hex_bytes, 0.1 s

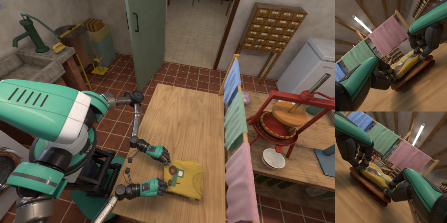R 23 870 224, 68 72 10, 71 -69 15, 0, tips 22 37 125, 20 54 127, 8 50 127, -13 47 121, -27 49 109. L 33 873 348, 65 72 -26, -67 70 27, 1, tips 13 -39 124, 25 -54 126, 3 -56 128, -13 -48 122, -28 -49 110. Base. Camera 1732, 4 76 64, 100 -5 0

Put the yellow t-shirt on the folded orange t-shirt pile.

800800800800800800FFF800800800800800800800800800800800800800800800800800800800800800FFF800800800800800800800800800800800800800800800800800800
